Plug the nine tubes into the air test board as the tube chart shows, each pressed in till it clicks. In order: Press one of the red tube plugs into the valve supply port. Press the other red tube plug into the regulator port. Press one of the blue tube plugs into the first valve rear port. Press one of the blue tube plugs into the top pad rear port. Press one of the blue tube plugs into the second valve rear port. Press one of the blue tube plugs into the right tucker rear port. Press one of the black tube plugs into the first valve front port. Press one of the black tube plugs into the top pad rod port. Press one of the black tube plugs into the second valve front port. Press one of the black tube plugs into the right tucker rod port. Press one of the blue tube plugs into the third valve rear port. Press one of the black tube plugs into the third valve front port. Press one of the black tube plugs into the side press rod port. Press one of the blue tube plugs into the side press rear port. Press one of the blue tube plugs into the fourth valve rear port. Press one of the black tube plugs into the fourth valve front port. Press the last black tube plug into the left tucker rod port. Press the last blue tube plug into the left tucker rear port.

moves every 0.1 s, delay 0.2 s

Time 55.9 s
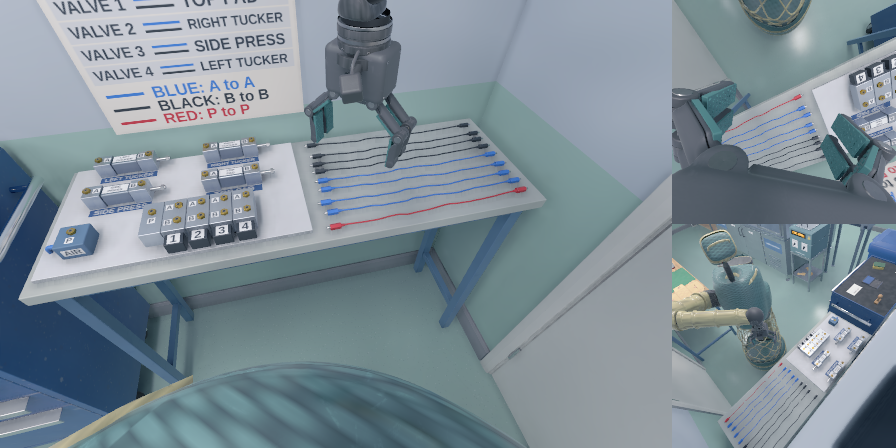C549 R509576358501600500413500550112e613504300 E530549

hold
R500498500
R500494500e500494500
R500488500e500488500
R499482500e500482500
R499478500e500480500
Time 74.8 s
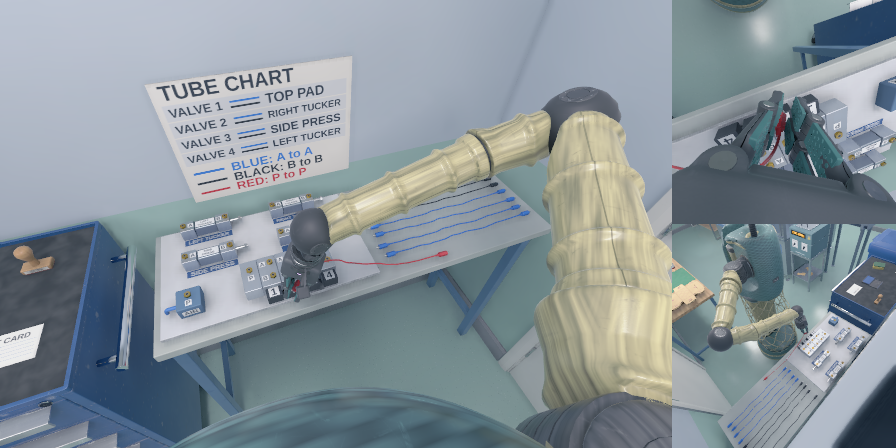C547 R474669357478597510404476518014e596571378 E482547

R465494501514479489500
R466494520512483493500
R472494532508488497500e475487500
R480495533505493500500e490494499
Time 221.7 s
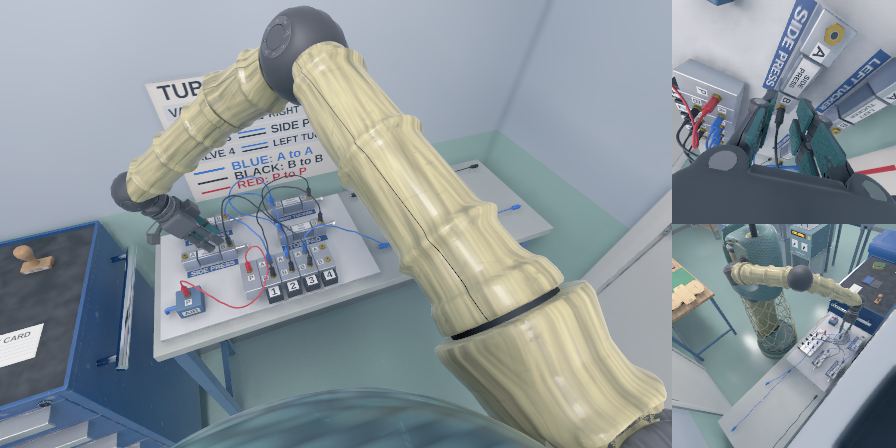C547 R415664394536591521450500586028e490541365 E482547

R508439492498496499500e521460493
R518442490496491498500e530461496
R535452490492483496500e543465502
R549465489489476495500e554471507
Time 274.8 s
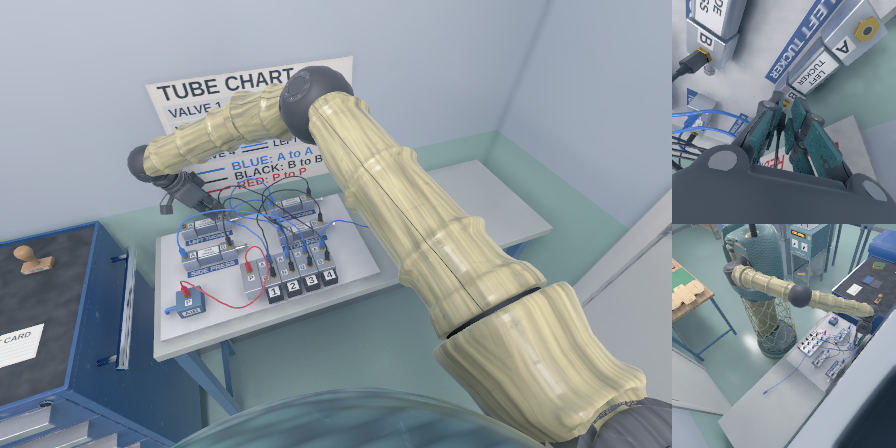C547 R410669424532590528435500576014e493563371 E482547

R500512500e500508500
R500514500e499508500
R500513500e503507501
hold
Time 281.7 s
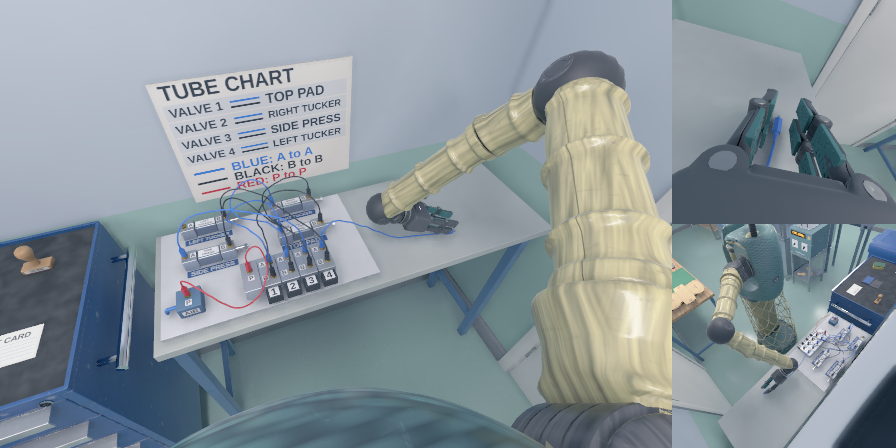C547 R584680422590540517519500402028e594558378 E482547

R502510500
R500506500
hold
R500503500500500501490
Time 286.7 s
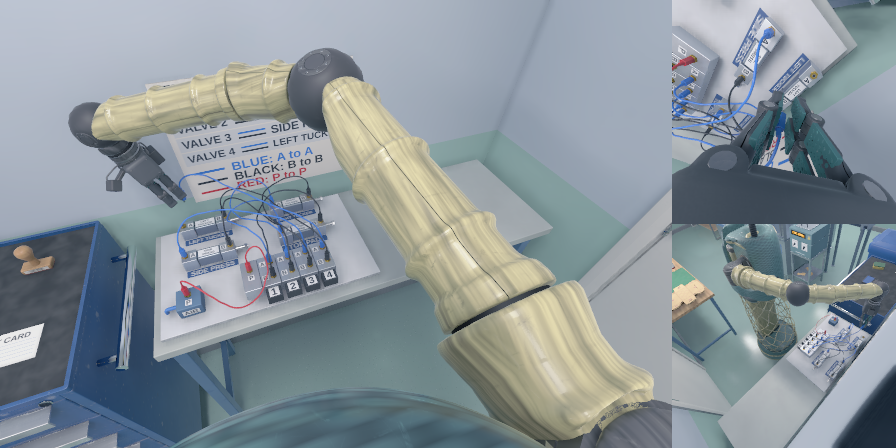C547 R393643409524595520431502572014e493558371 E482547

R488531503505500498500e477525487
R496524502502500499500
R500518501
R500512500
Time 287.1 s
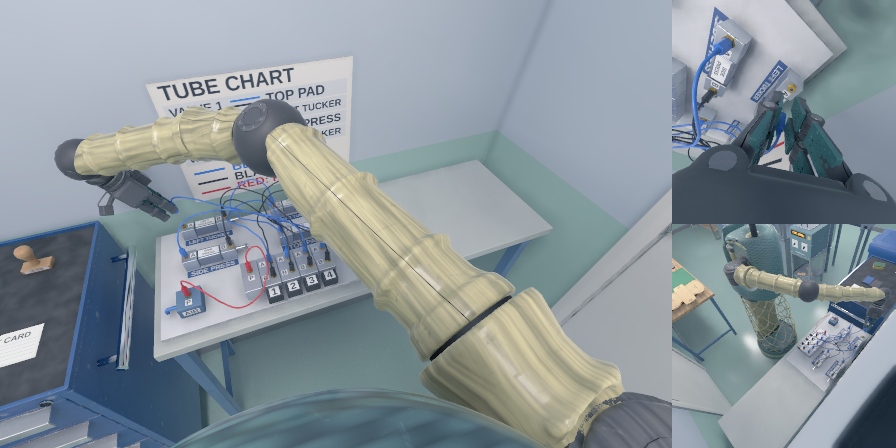C547 R382659411531591528433500574014e474573361 E482547

R499508499
hold
R500501500
hold
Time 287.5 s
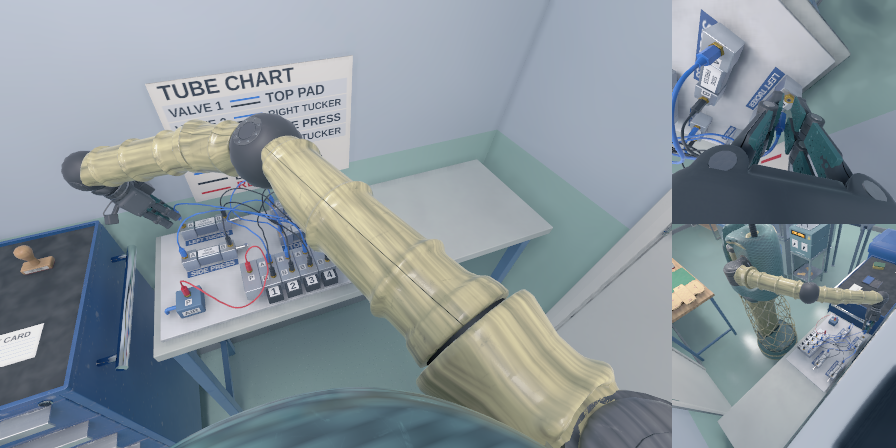C547 R382664412532590529433500574014e473575361 E482547

hold
hold
R499506503
R498513505
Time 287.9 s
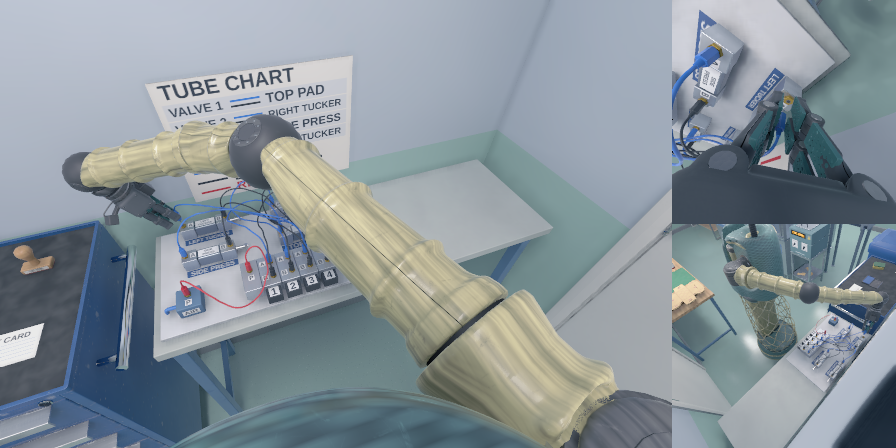C547 R382664412532590529433500574014e473575361 E482547

R498516504
R499514503
R499511501
R499509500
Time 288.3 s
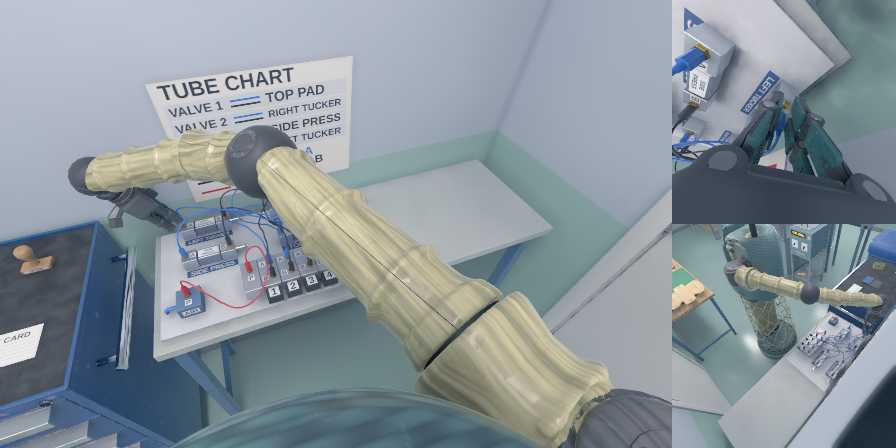C547 R382669413532590528433501574014e472579359 E482547

R500512500
R500514500
R500513500
R500509500
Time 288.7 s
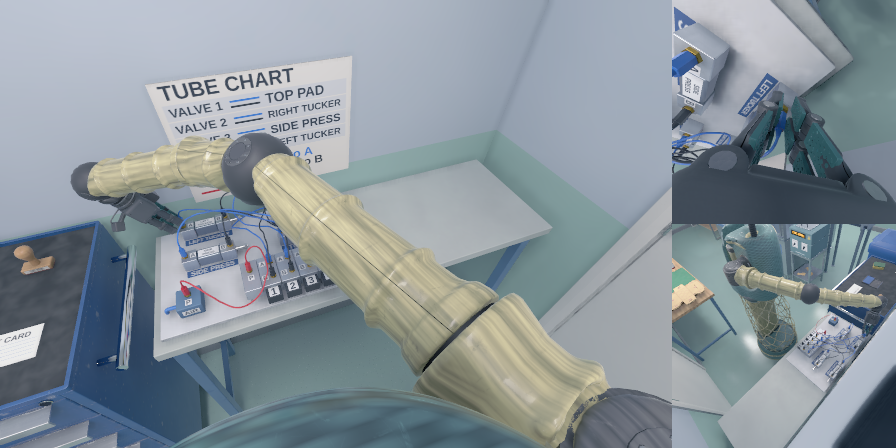C547 R381672414533590529433500574014e469581358 E482547

hold
hold
hold
R500505500e505503503
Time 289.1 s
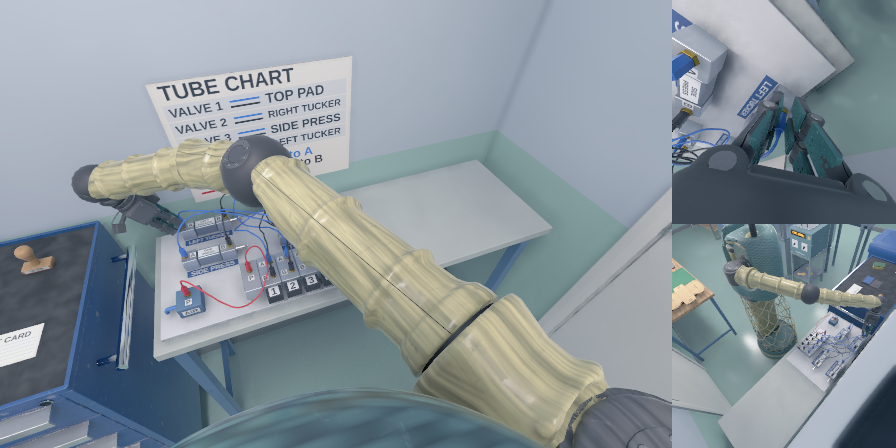C547 R381673414533590530433500574014e469582358 E482547

R500503500499500502514e505502505
R500502500e505503505
R500501500499500501500e502502502
hold
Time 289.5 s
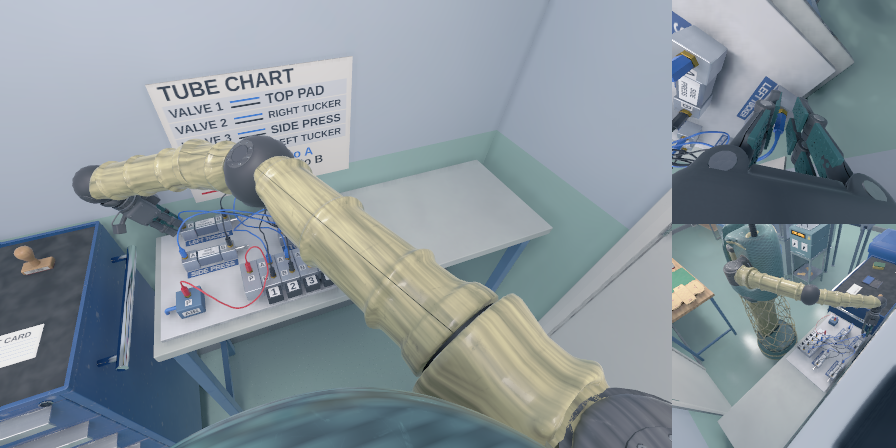C547 R381674413532590530433500574026e470582358 E482547

R499497499
R495490495
R491479491
R489468485
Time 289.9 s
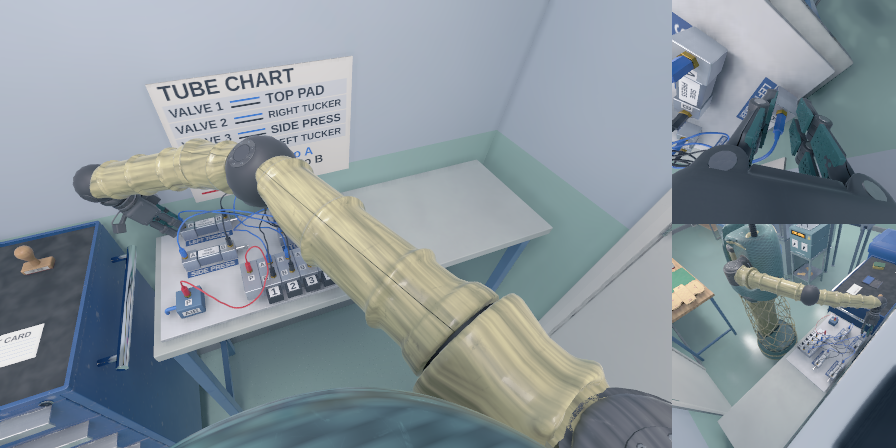C547 R381673413532590529433500574028e471583358 E482547

R491460481e501473500
R500453479e511465507
R509452478e519462512
R515455480e522462512
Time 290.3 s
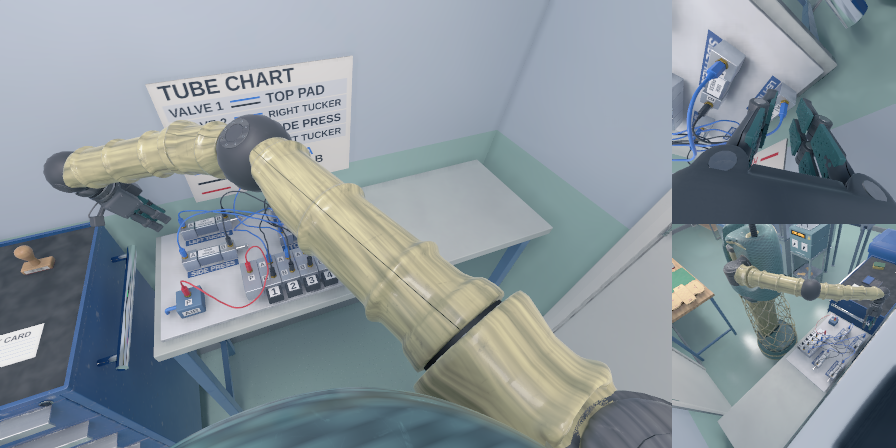C547 R377658406531590529433499574028e470573358 E482547

R515461481e520466509
R512468485499500499500e517474506
R509475488e512482504
R507482491e508486502
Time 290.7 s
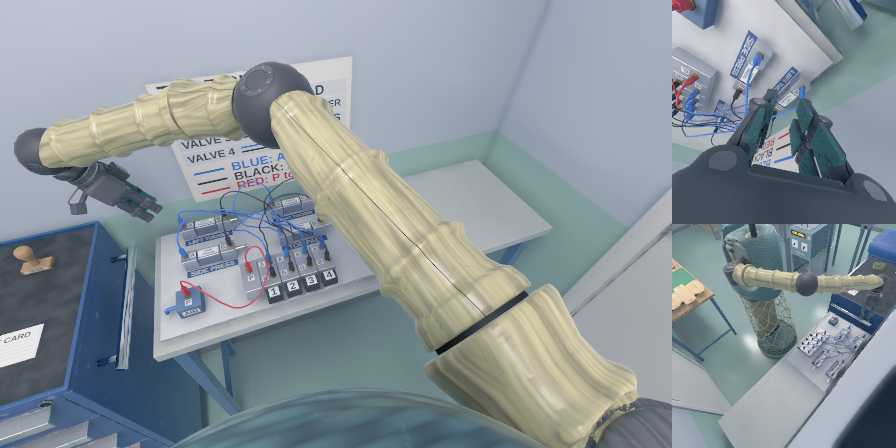C547 R382640398531590530432499574028e479557363 E482547

R506487493e506491502
R504490495
R502493497
R501496499
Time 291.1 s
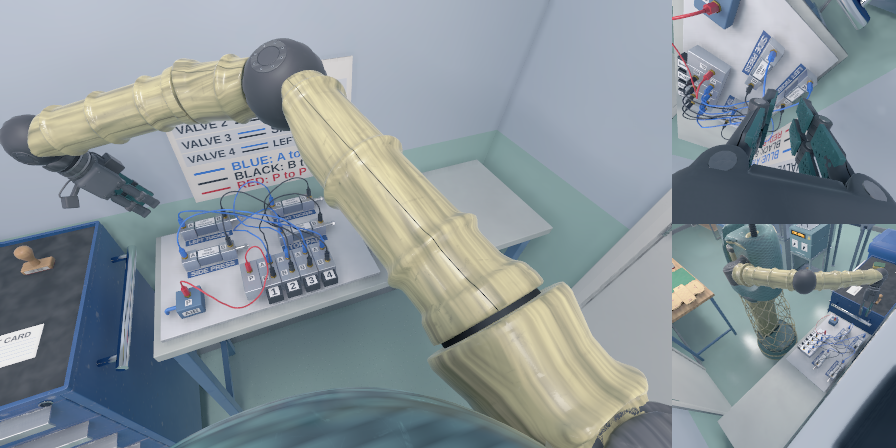C547 R385633394531590529432500574028e483550364 E482547

hold
hold
hold
hold
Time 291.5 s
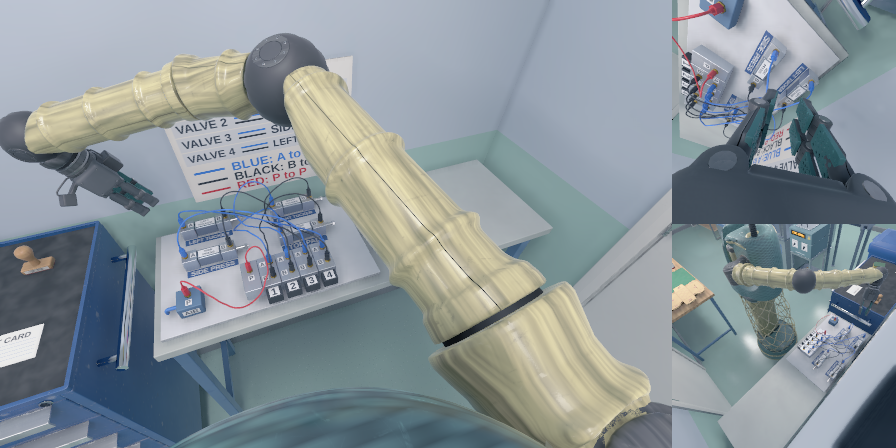C547 R386631394531590529433500574028e484549364 E482547

hold
hold
hold
hold
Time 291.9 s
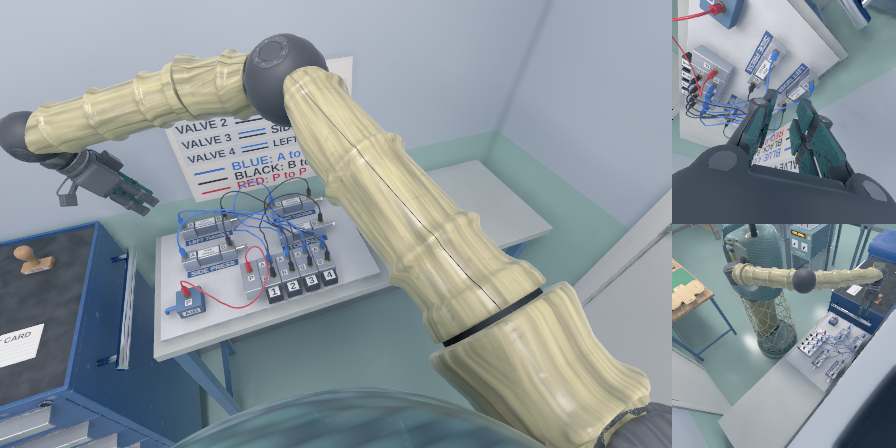C547 R386631394531590529433500574028e484549364 E482547

hold
hold
hold
hold
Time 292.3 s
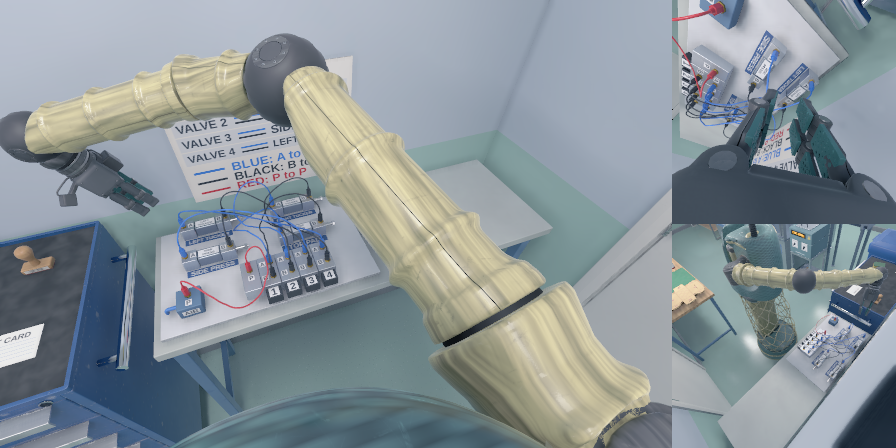C547 R386631394531590529433500574028e484549364 E482547

done
